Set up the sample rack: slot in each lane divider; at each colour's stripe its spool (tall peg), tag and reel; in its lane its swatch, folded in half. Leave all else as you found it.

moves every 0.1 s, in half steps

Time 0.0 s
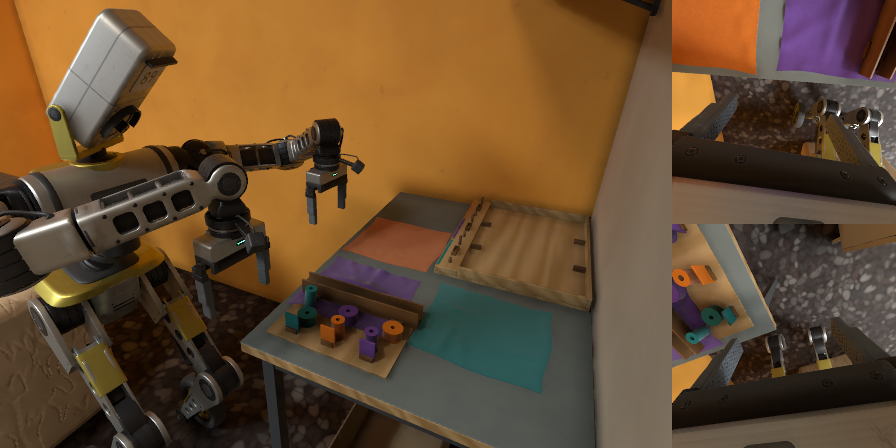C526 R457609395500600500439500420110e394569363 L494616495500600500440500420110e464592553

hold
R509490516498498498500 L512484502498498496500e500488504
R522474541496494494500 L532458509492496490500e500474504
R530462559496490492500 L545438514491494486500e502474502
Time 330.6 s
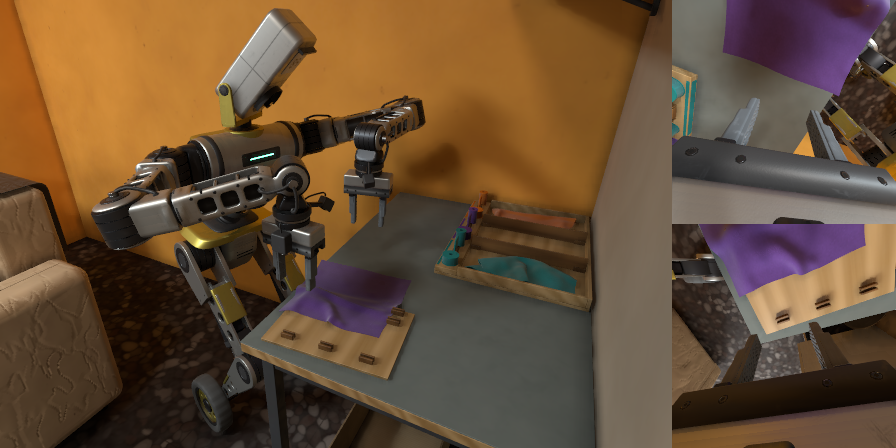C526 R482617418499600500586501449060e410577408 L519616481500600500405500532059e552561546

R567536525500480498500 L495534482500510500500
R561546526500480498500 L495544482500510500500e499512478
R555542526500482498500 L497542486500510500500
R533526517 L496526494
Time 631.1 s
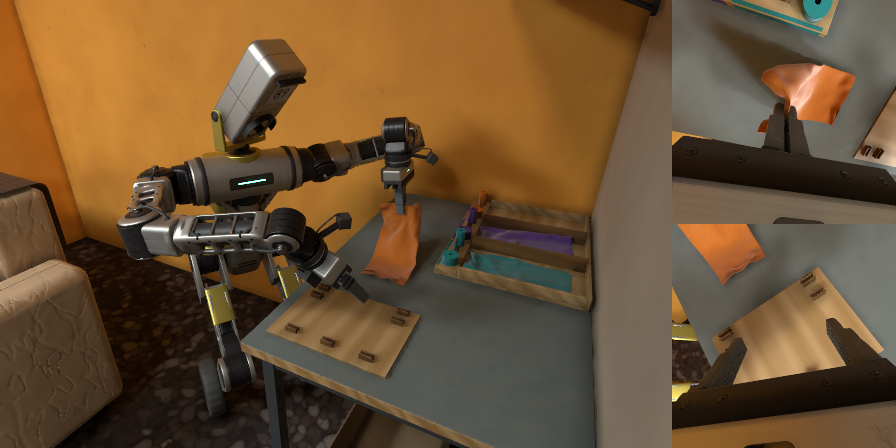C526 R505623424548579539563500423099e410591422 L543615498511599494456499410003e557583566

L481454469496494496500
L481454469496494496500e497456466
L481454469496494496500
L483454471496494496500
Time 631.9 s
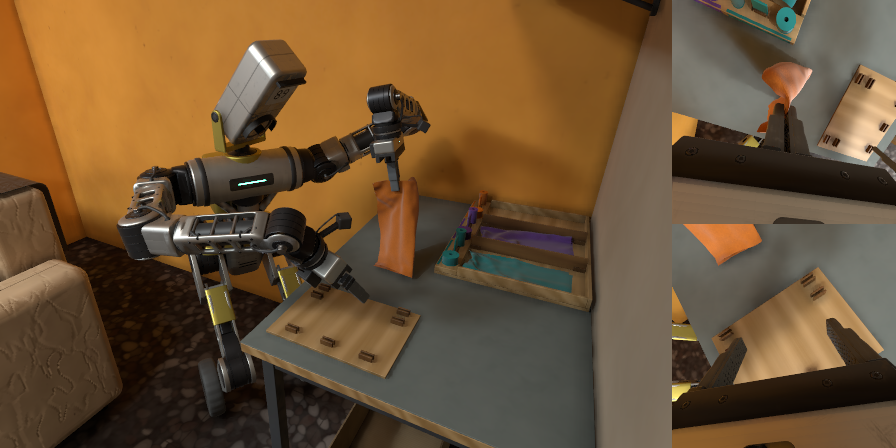C526 R505623424548579539563500423099e410591422 L537594488518598489467496406003e554565556

L498446494496488498500e478454499
L498448496494486496500e476456503
L508454506492482496500e477470515
L517458517490478496500e481480525
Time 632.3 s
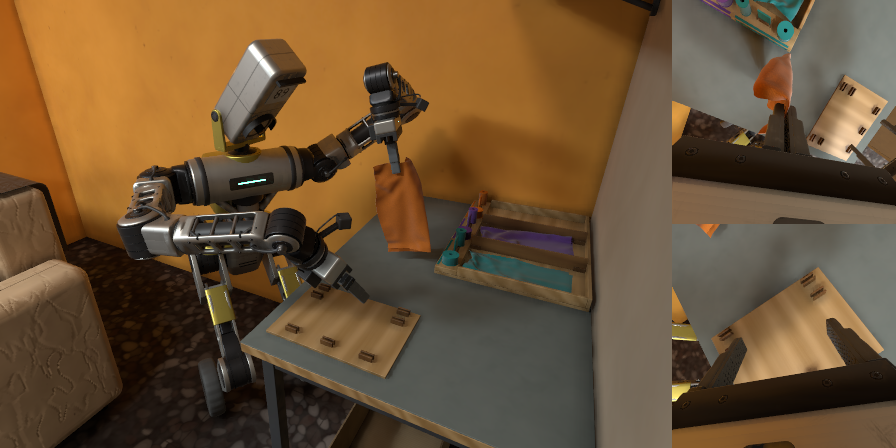C526 R505623424548579539563500423099e410591422 L537583487522597488477493403003e549556557

L523460523490476496500e483486531
L525460525490476496500e483486531
L525458523488476496500e481486529
L521460521490478496500e481484525
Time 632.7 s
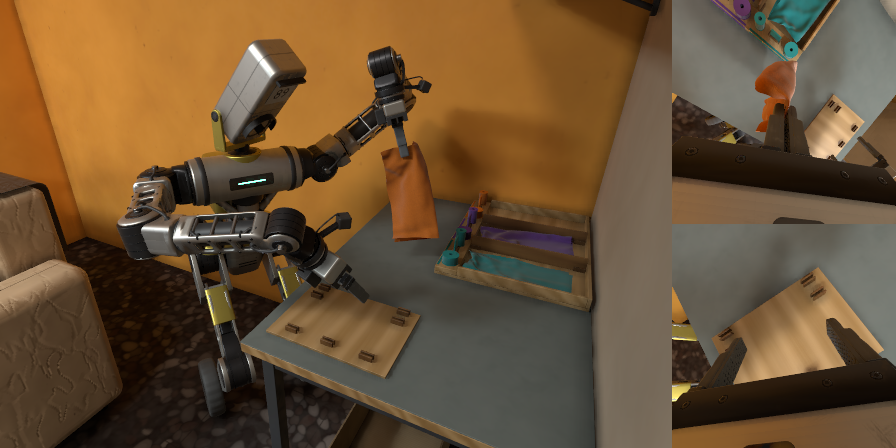C526 R505623424548579539563500423099e410591422 L542574492527595484494485401003e546553563

L514476513494486496500e487490516
hold
hold
hold
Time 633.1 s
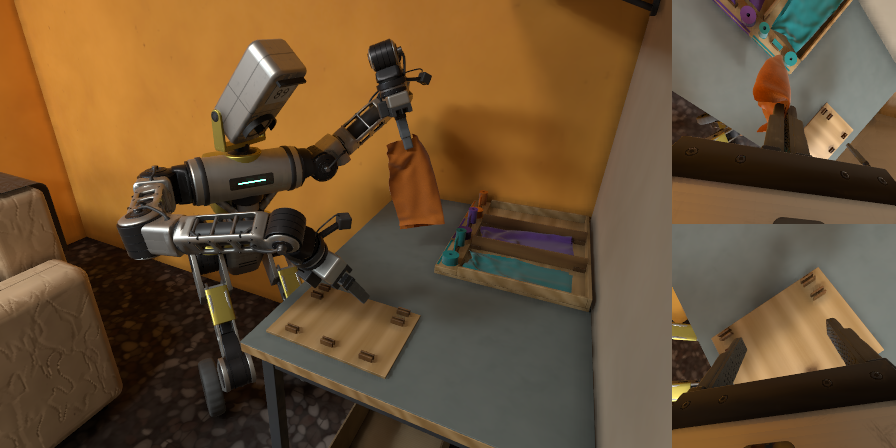C526 R505623424548579539563500423099e410591422 L544571494530594483500483402003e544552565

hold
hold
hold
hold
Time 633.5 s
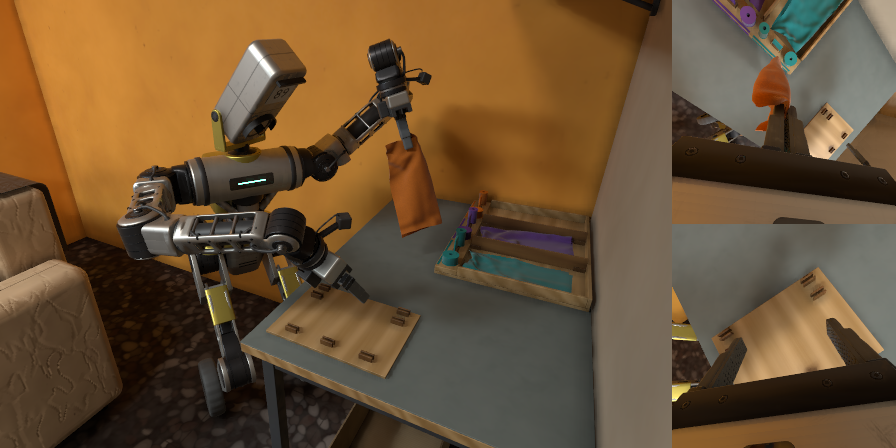C526 R505623424548579539563500423099e410591422 L544571494530594483500483402003e544552565

hold
hold
hold
hold
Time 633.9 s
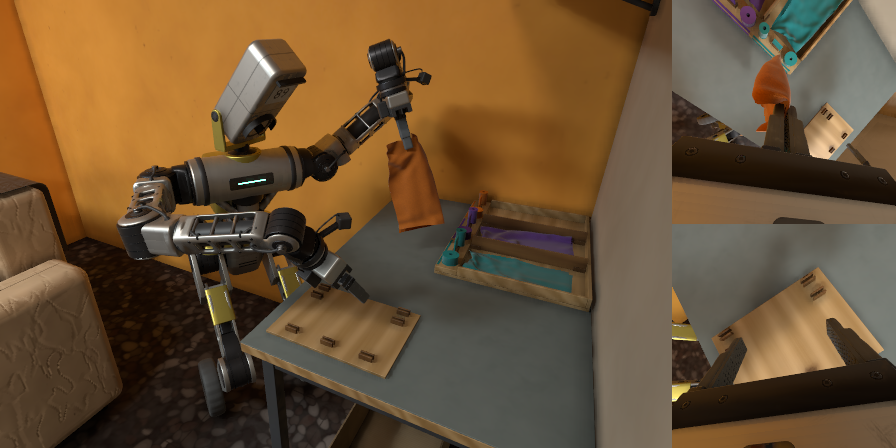C526 R505623424548579539563500423099e410591422 L544571494530594483500483402003e544552565

hold
hold
hold
hold
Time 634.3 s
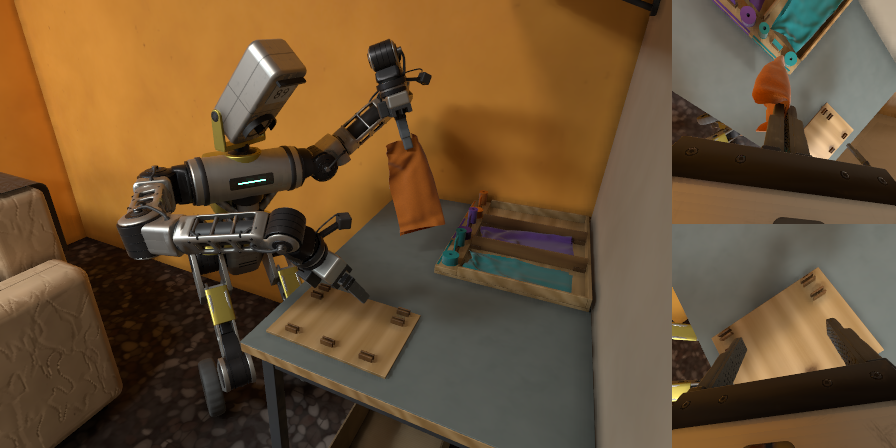C526 R505623424548579539563500423099e410591422 L544571494530594483500483402003e544552565

hold
hold
hold
hold
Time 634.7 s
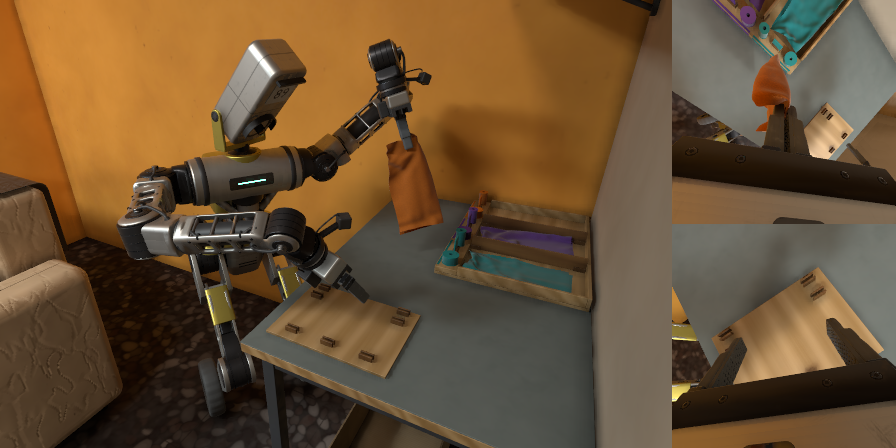C526 R505623424548579539563500423099e410591422 L544571494530594483500483402003e544552565

hold
hold
hold
hold
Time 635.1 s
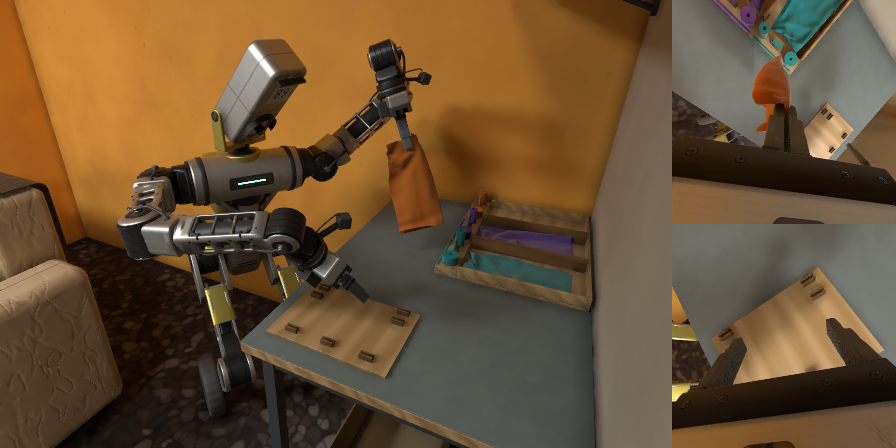C526 R505623424548579539563500423099e410591422 L544571494530594483500483402003e544552565

hold
hold
hold
L518488507494490500500e494498512
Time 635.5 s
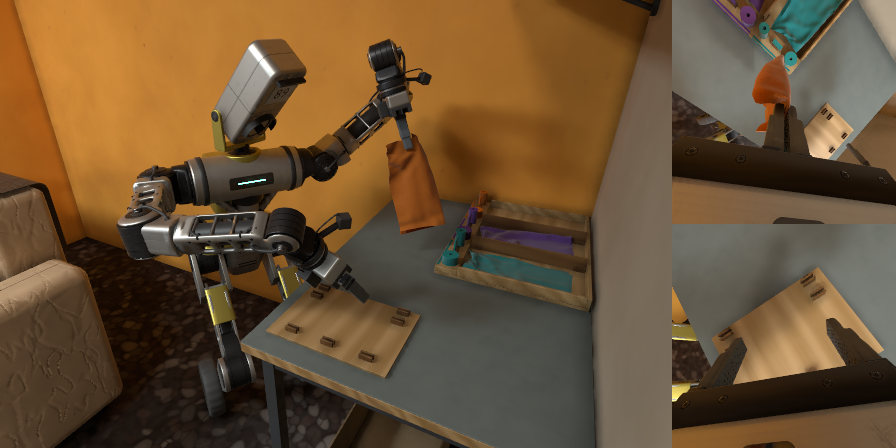C526 R505623424548579539563500423099e410591422 L544571494530594483500482402003e544552565

L535476515490480500500e487496523
L541472522488476498500e485496527
L541476522486476497500e485498527
L543478522486476497500e485500527
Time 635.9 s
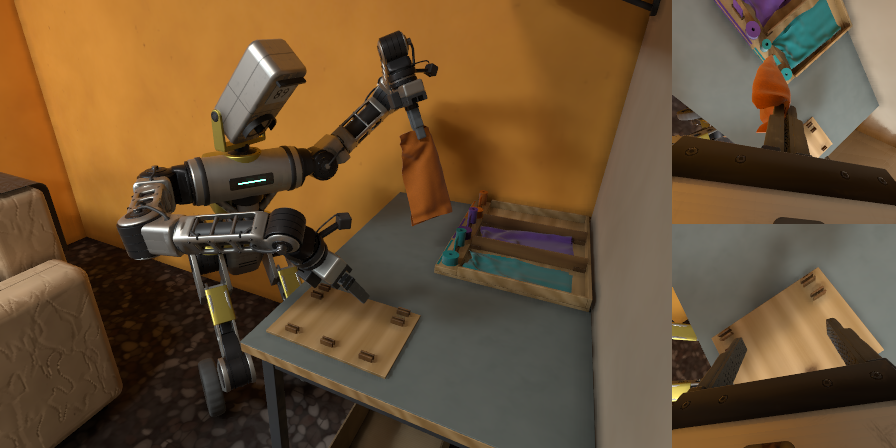C526 R505623424548579539563500423099e410591422 L553566499534592480517473405003e541552571

L545478524488476498500e485498525
L543478526488476498500e483496523
L541480524488476498500e481496523
L545486520488478496500e481496521
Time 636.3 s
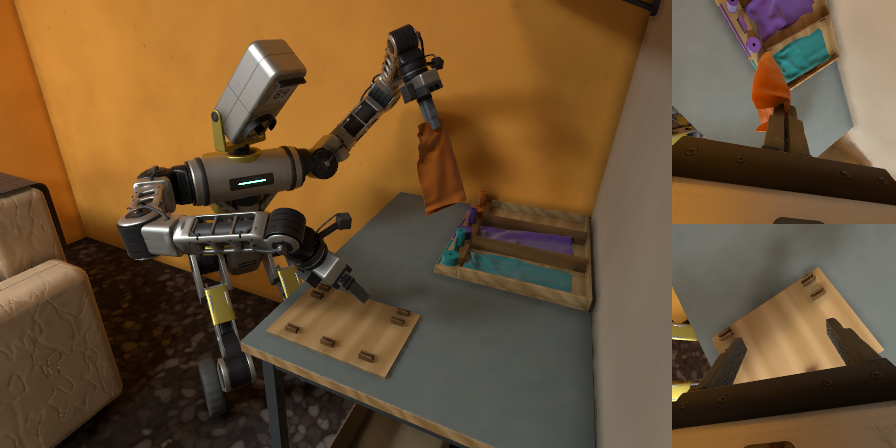C526 R505623424548579539563500423099e410591422 L563561504540589478533464413003e538551576

L547494518490478496500e485496517
L547496520490476498500e491500514
L547496520490476498500
L547496520490476498500
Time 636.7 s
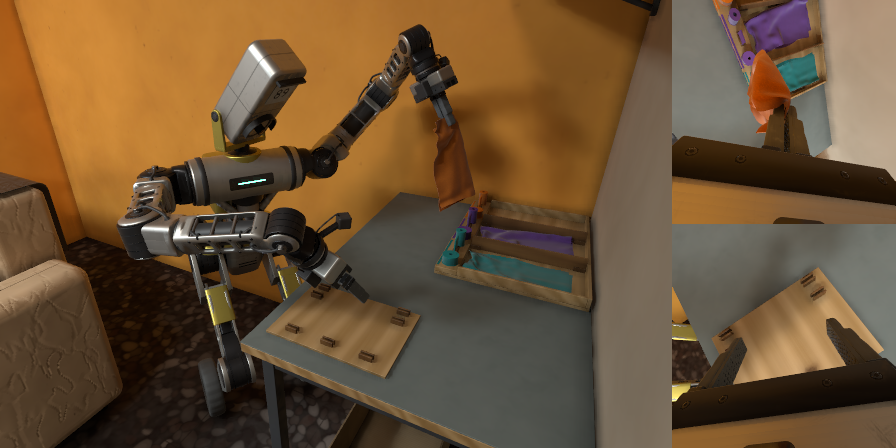C526 R505623424548579539563500423099e410591422 L573560508545587479546457422003e536551579

L549496520490476496500
L549496522490476496500
L549498522490476498500
L549498522490476498500
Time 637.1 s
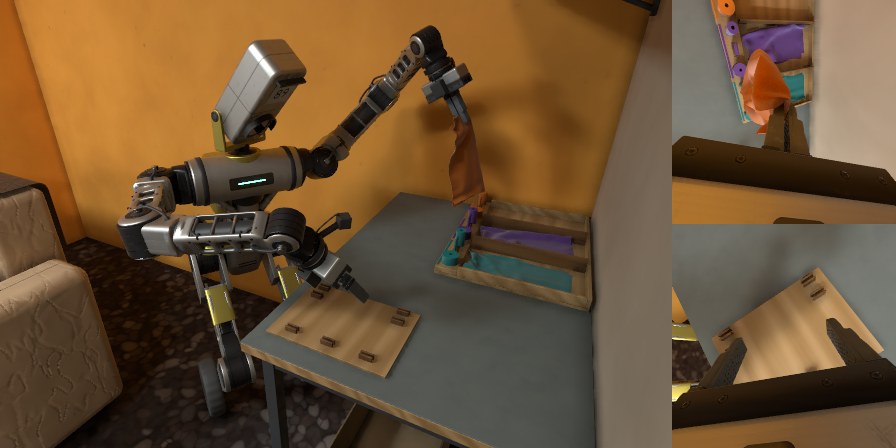C526 R505623424548579539563500423099e410591422 L584560513550584481558451435003e537553580

L549498522490476498500
L549496522490476496500
L549494520490476496500
L549492520490478498500
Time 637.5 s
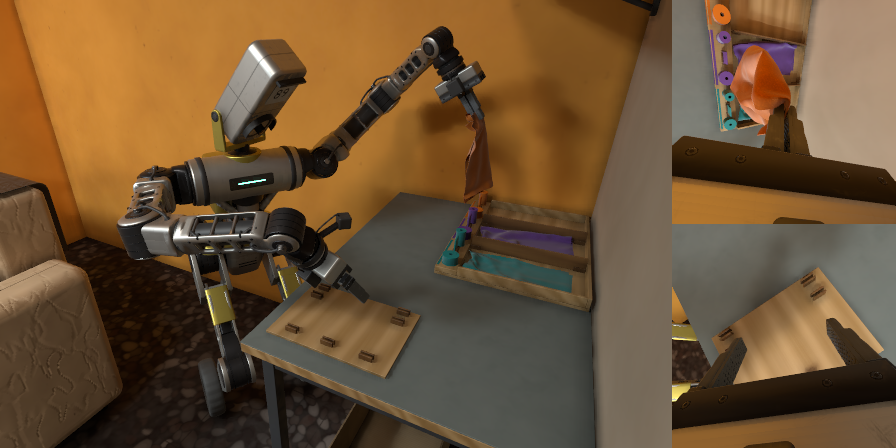C526 R505623424548579539563500423099e410591422 L594559517555582484567445451003e538554580

L551494520490478498500
L557498518490478494500
L561504514492480492500
L560504512492482492500
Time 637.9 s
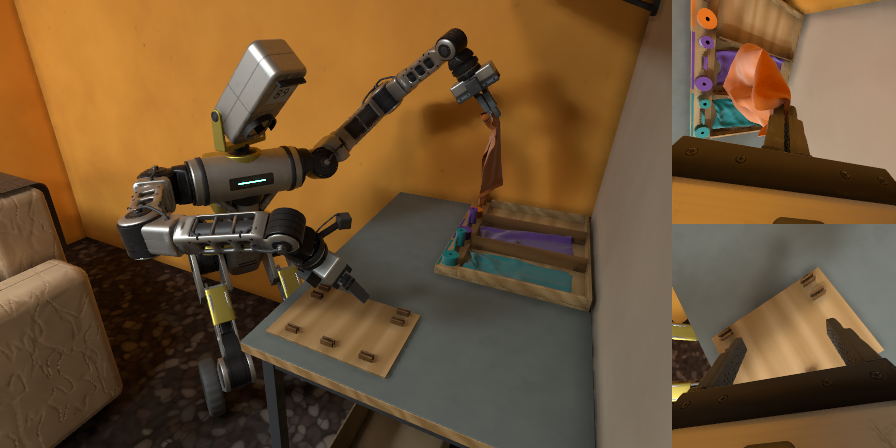C526 R505623424548579539563500423099e410591422 L607559521560579488572440465003e539555578

L560504512492484492500
L560504512490484492500e516512491
L560504512490482490500e516512489
L560504512492482490500
